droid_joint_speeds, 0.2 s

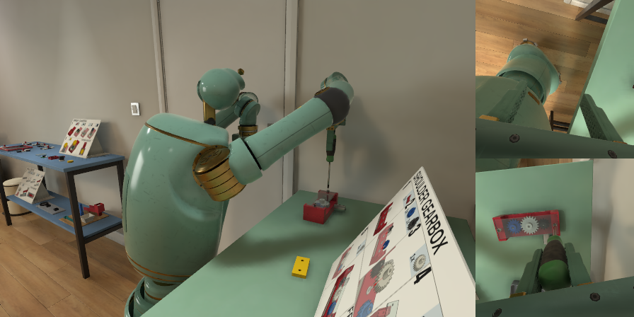R joints 138 9 -98 66 -103 122 58, 584 -36 226, -1 2 -100, 68 73 1, 29. L joints 140 23 -84 135 154 -100 1, 306 61 154, 0 0 -100, 63 -78 0, 75. Torso joints 150. Base. Camera -3 -829 399, 28 93 -22, 96 -30 -2

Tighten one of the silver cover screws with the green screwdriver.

[0.07, -0.04, -0.16, -0.07, 0.16, -0.03, -2.31, 0.82, 0.00, 0.00, 0.00, 0.00, 0.00, 0.00, 0.00, 0.32, 0.000, 0.000, 0.000, 0.00]
